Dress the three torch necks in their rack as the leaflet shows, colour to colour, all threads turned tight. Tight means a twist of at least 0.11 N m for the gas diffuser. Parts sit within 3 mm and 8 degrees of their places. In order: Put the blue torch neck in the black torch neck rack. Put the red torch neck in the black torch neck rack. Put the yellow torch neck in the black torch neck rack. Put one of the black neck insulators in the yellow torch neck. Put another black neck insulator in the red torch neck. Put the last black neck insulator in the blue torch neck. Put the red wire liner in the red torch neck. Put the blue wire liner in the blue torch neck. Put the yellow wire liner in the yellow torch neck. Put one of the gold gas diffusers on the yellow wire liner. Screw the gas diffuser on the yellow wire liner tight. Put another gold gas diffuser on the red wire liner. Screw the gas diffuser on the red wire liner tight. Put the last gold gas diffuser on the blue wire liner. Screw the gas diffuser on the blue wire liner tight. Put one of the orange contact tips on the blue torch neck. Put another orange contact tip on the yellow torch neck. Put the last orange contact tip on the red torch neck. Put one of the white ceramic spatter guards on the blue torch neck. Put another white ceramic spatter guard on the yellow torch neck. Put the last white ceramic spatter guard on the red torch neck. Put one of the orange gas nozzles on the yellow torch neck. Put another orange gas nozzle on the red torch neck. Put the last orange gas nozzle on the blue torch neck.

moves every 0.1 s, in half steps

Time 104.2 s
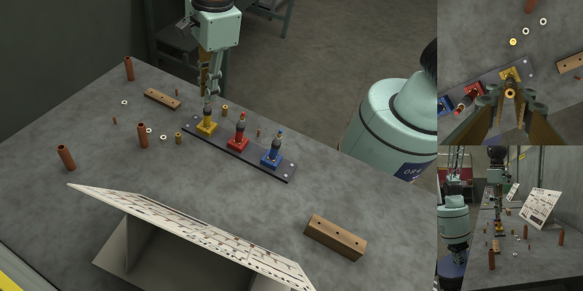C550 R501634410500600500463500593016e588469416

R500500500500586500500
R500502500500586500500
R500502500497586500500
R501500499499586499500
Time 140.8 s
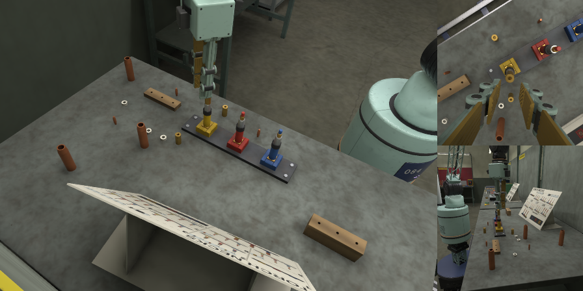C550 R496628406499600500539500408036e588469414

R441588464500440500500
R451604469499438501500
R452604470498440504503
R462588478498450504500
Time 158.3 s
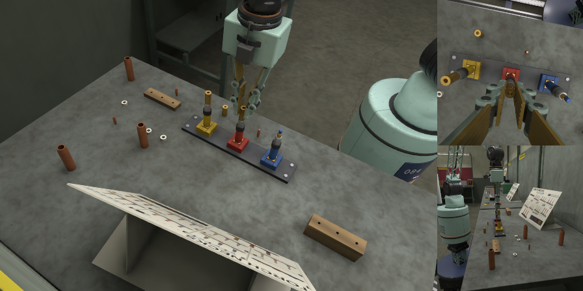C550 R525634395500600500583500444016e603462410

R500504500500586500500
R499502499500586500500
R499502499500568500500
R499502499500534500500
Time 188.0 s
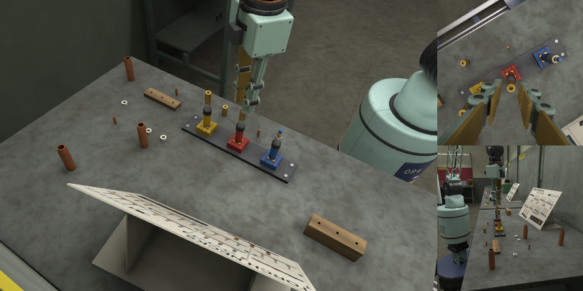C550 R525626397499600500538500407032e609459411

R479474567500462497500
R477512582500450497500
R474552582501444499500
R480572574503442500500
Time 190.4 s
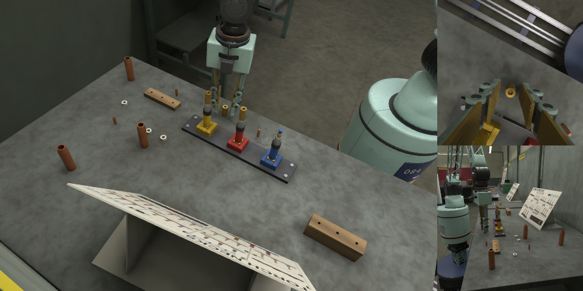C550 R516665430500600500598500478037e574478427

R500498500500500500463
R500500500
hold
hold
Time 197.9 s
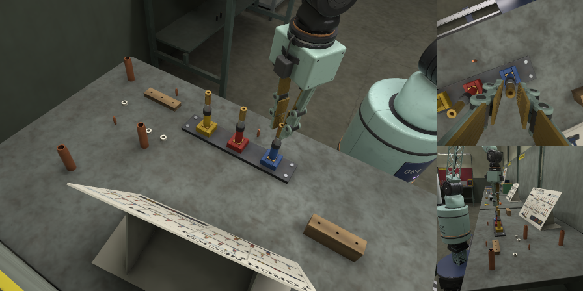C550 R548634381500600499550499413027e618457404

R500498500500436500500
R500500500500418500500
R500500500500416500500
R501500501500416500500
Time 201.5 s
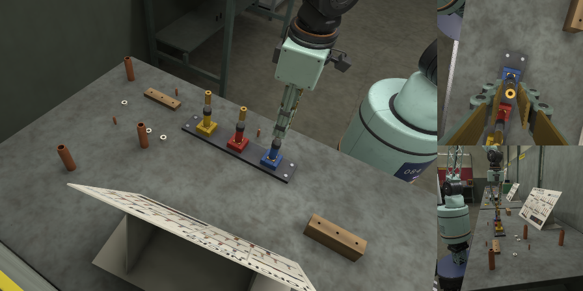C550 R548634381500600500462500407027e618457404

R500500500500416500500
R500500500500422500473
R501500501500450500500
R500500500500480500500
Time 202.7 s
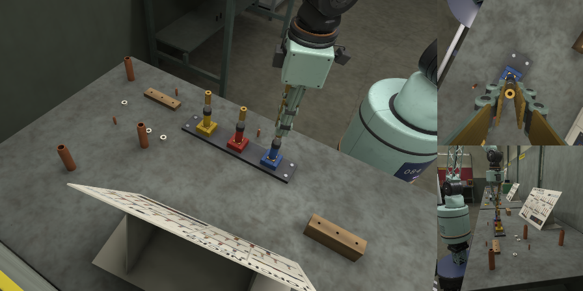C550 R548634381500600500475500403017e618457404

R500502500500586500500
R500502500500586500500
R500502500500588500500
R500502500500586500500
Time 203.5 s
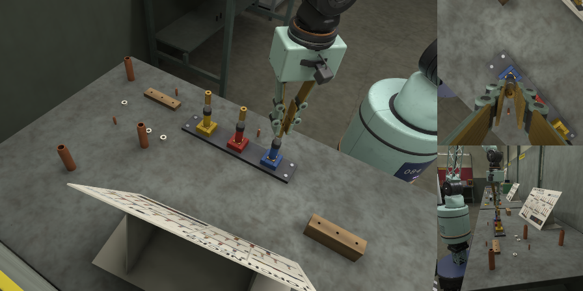C550 R548634380500600500400500492017e618457404

R500502500501586501500
R501502501501586501500
R501502501500586500500
R500502500500586500500
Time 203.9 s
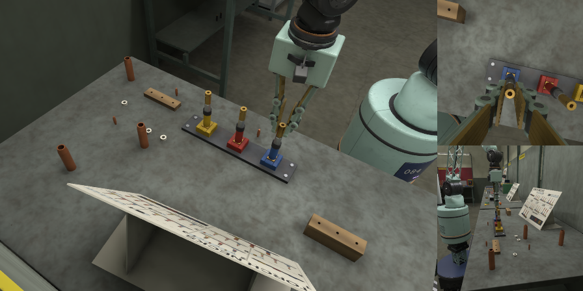C550 R548634381500600500415500552017e618457404

R500502500500586500500
R501502499500586500500
R501502499500588500500
R501502499500588500500
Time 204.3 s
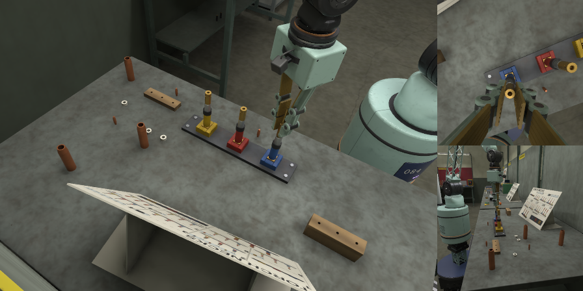C550 R548634381500600500461500592017e618457404

R500502500500586500500
R500502500499586499500
R500502500499586499500
R499502501500586500500
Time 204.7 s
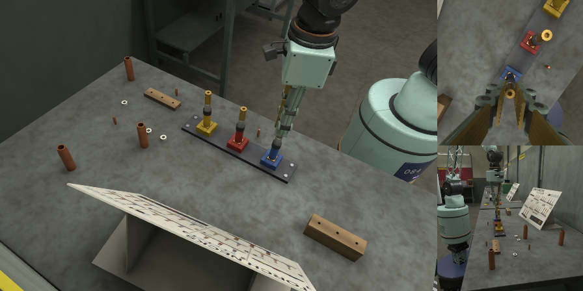C550 R548634381500600500522500597017e618457404

R500502500500586500500
R500502500500586500500
R500502500500586500500
R500502500500586500500
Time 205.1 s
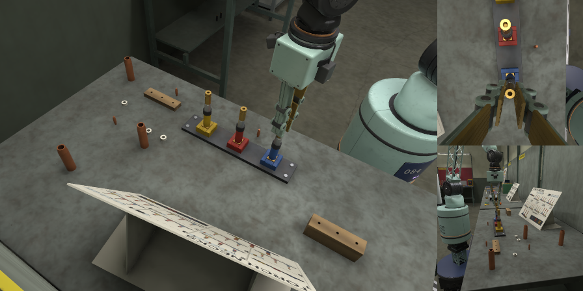C550 R548634381500600500575500567017e618457404

R500502500500588500500
R500502500500586500500
R500500500500586500500
R501500499500586500500
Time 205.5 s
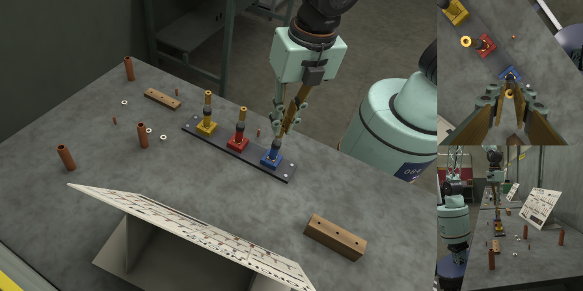C550 R548634381500600500599500510017e618457404

R501502499500586500500
R501502499500586500500
R500502500499588499500
R500502500499588499500
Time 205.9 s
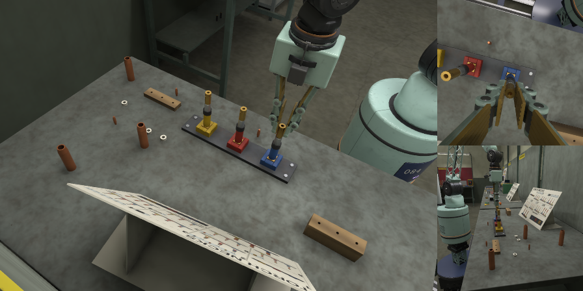C550 R548634381500600500590500457017e618457404

R500502500499586499500
R500502500500580500500
R500502500500552500500
hold
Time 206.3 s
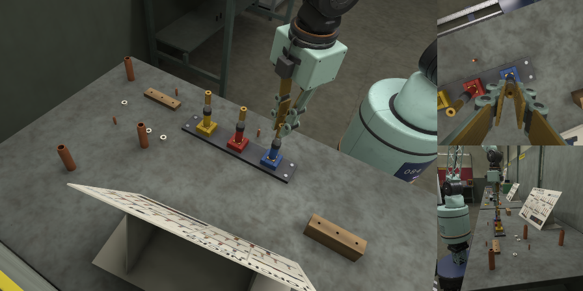C550 R548634381500600500549500413017e618457404

hold
hold
R500502500500500500514
R500502500500500500510
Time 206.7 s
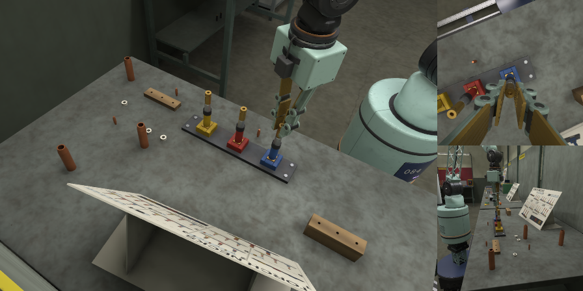C550 R548634381500600500548500412023e618457404

hold
hold
R500500500500480500500
R500500500500448500500
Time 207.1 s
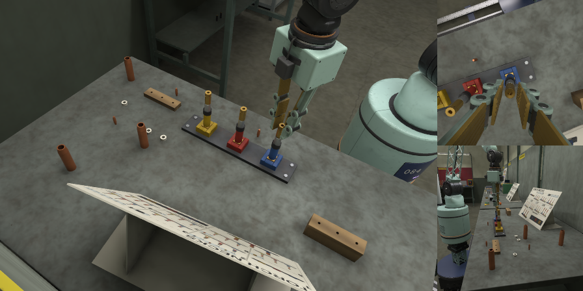C550 R548634381500600500556500417027e618457404

R500500500500424500500
R500500500500416500500
R500500500500416500500
R500500500500416500500
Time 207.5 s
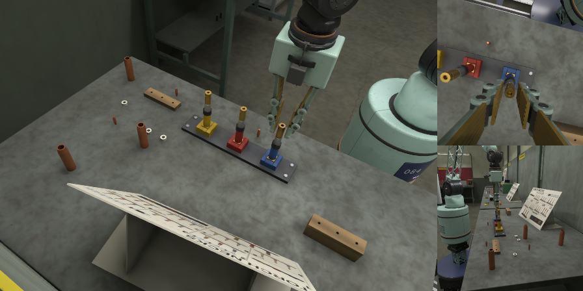C550 R548634381500600500593500463027e618457404

R500498500500416500500
R500498500500416500500
R500498500500416500500
R500500500500416500500
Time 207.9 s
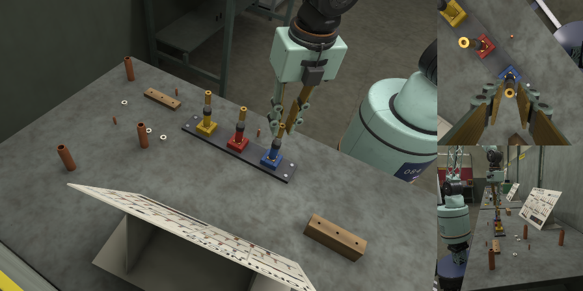C550 R548634381500600500597500522027e618457404

R500500500500416500500
R500500500500416500500
R500500500500416500500
R500500500500416500500
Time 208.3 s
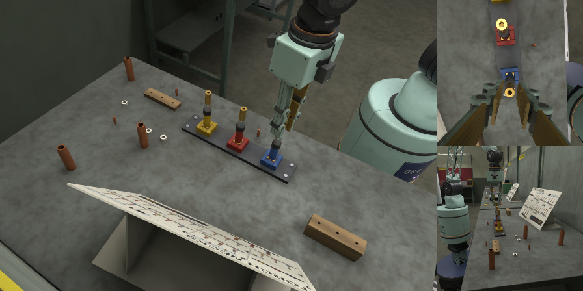C550 R548634381500600500567500574027e618457404

R500500500500416500500
R500500500500416500500
R500500500501416501500
R500500500501416501500
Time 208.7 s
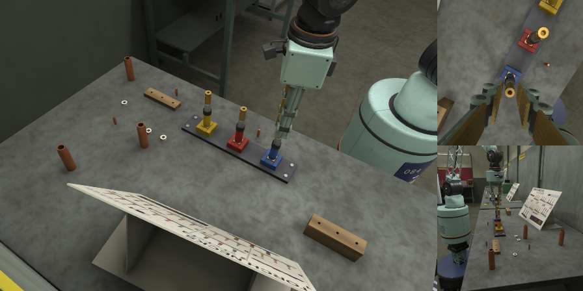C550 R548634381500600500513500599027e618457404

R501500499500416500500
R500500500500416500500
R500500500500416500500
R500500500500416500500
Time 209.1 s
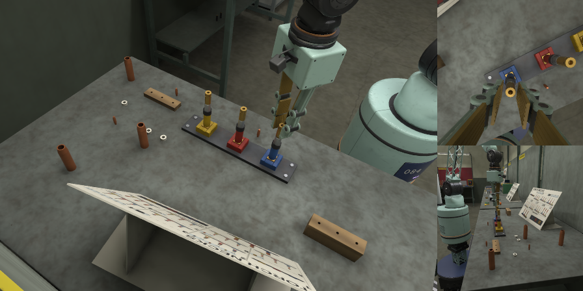C550 R548634381500600500454500589027e618457404

R500500500500416500500
R500502500500416500500
R500500500500416500500
R499500501500416500500
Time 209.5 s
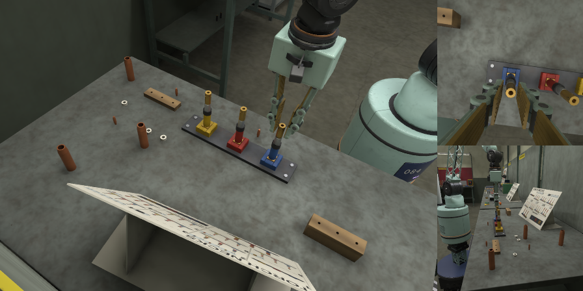C550 R548634380500600500412500547027e618457404

R499500501500416500500
R500500500500416500500
R500500500500416500500
R500500500501416501500
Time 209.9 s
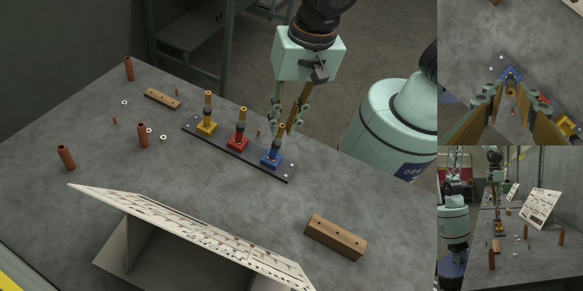C550 R548634381500600500401500488027e618457404

R500500500500416500500
R501500499500416500500
R500500500500416500500
R500500500500416500500
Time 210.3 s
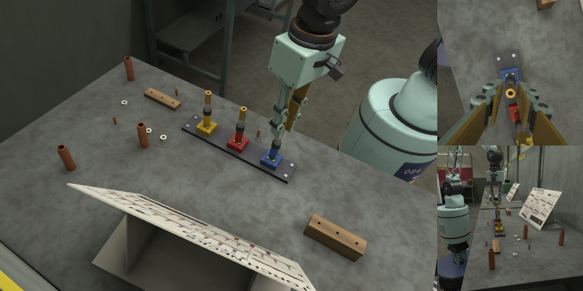C550 R548634380500600500425500433027e618457404

R500500500500416500500
R500500500500416500500
R500500500500416500500
R500500500500416500500
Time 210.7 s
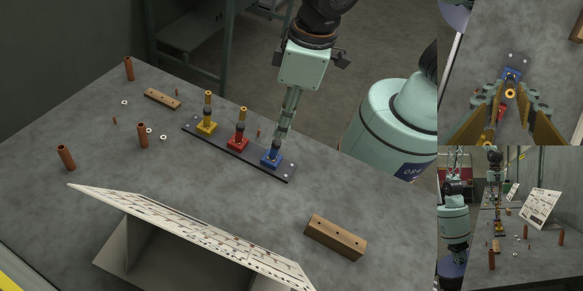C550 R548634381500600500477500403027e618457404

R500500500500416500500
R500500500500434500473
R500500500500466500500
hold
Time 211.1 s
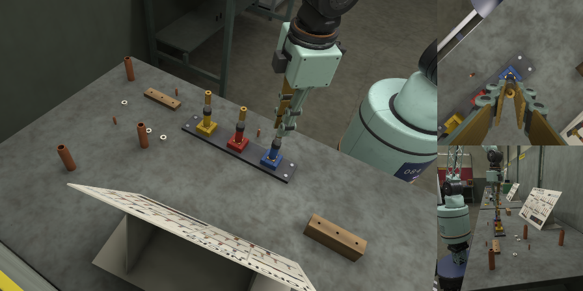C550 R548634381500600500515500401016e618457404

hold
hold
hold
R500500500500520500500
R500500500500552500500
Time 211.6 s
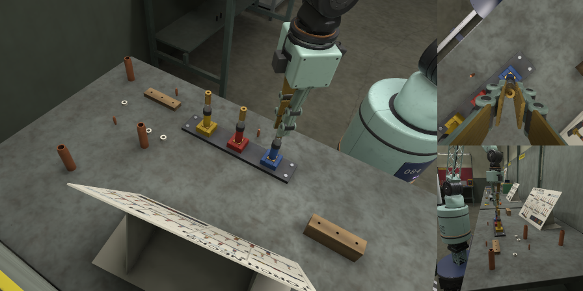C550 R548634381500600500510500400016e618457404

R500502500500576500500
R500502500500586500500
R500502500500588500500
R500502500500588500500
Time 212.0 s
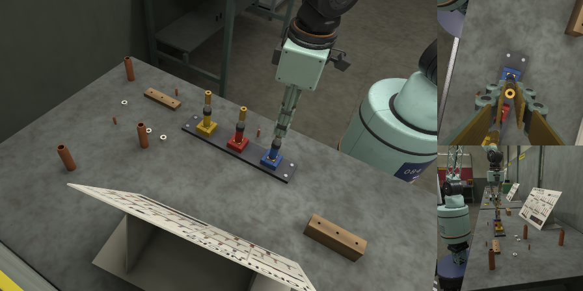C550 R548634380500600500453500412016e618457404

R500502500500586500500
R500502500500586500500
R500502500500586500500
R500502500500586500500
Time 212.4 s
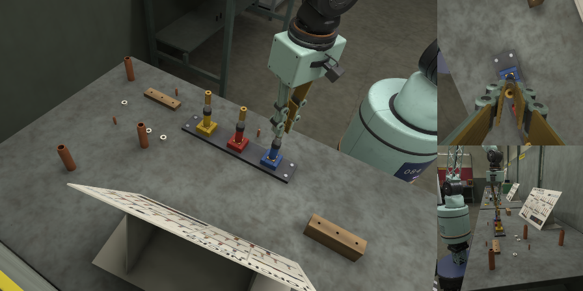C550 R548634380500600500410500456016e618457404

R500502500500586500500
R500502500500586500500
R500502500500586500500
R500502500500586500500
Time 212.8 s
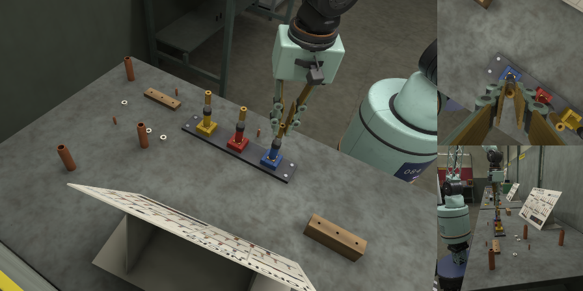C550 R548634380500600500400500508016e618457404

R500502500500586500500
R500502500500586500500
R500502500500586500500
R501502501500586500500
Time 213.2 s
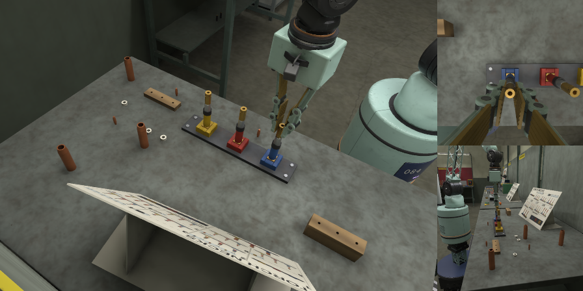C550 R548634380500600500429500570016e618457404

R503502500500586500500
R503502500500586500500
R501502499501586499500
R500502500500586497500
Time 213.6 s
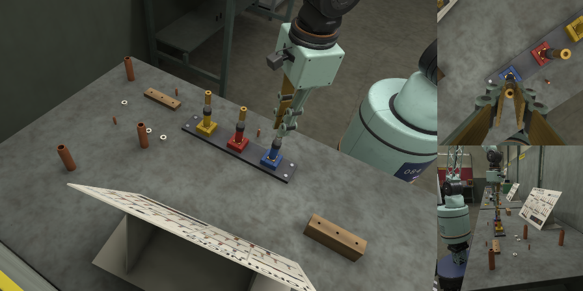C550 R548634381499600500483500599016e618457404

R501502501499586499500
R501502501499586499500
R501502501500588500500
R500502500501588499500
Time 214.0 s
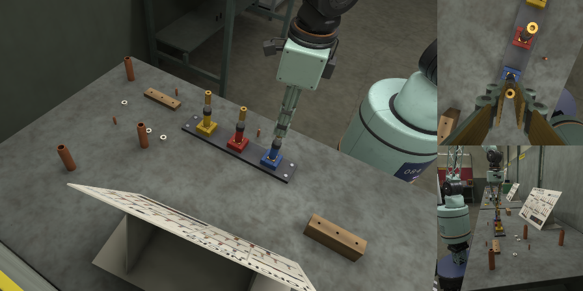C550 R548634381500600500544500590016e618457404

R503502500500586500500
R500502500500586500500
R500502500500586500500
R500502500500586497500
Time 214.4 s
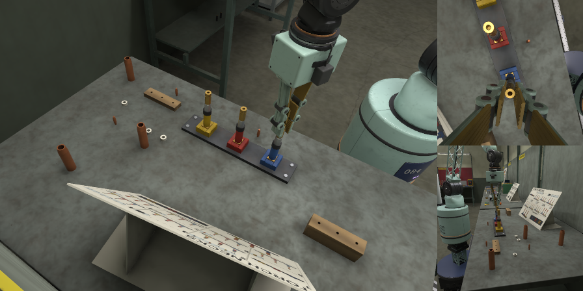C550 R548634381500600500588500547016e618457404

R500502500500586500500
R503502500500586500500
R503502500500586500500
R500502500500586500500
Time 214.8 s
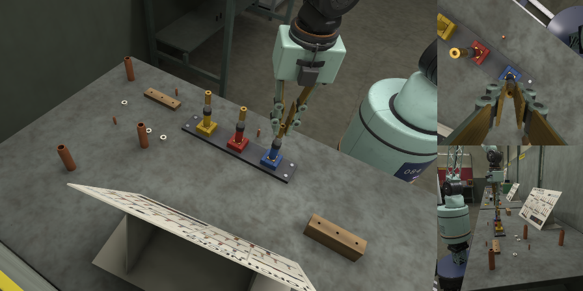C550 R548634381499600500599500487016e618457404

R500502500499586499500
R500500500500588497500
R500500500501588499500
R500500500500586500500
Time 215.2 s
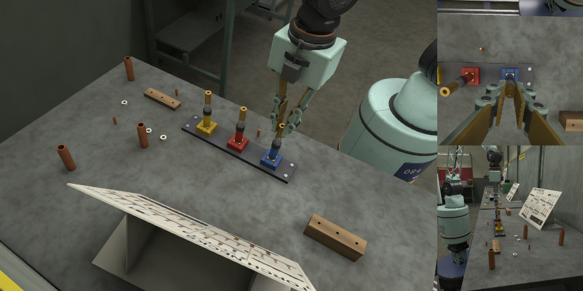C550 R548634381500600500573500431016e618457404

R500500500500566500500
R500500500500534500500
hold
hold
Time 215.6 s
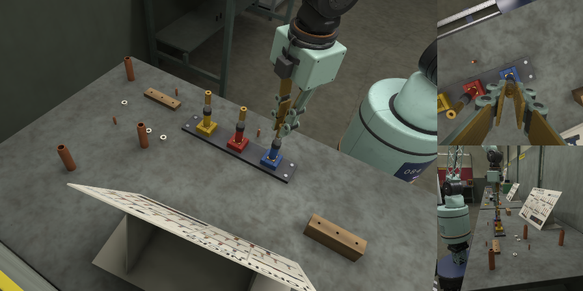C550 R548634381500600500549500413016e618457404

R500500500500500500500
R500500500500500500514
R500500500500500500511
hold
hold
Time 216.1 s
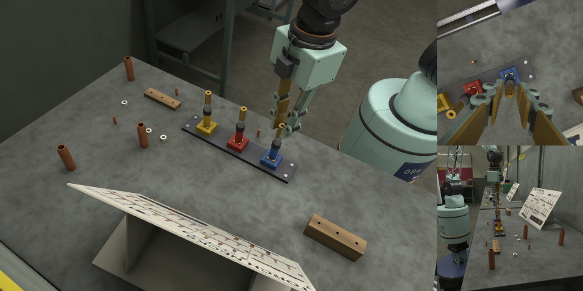C550 R548634381500600500549500413027e618457404

hold
hold
R500500500500482500500
R500500500500450500500
R500500500500426500500
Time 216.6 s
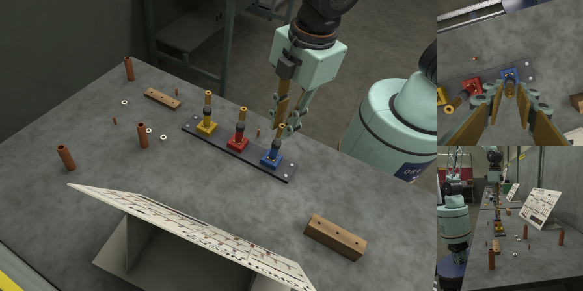C550 R548634381500600500561500421027e618457404

R500500500500416500500
R500500500500414500500
R500500500500416500500
R500500500500416500500
